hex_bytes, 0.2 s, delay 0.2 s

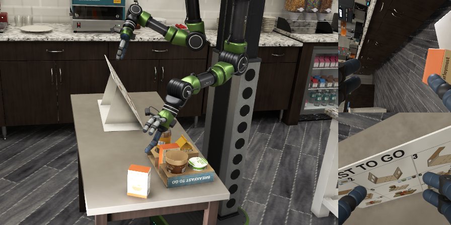R -220 509 1931, -27 95 -15, 0 15 99, 68, tips 0 -43 146, 12 42 146, -12 42 146. L -33 614 1220, -46 32 -83, -1 93 37, 81, tips 0 49 145, 12 -49 147, -12 -49 147. Base. Camera 811, 2 38 92, 100 -6 0

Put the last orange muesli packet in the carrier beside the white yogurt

80080080080080080074D80080080080080080080080080085D7FD8737F5A00B045B9800800800800800800800800800800800800
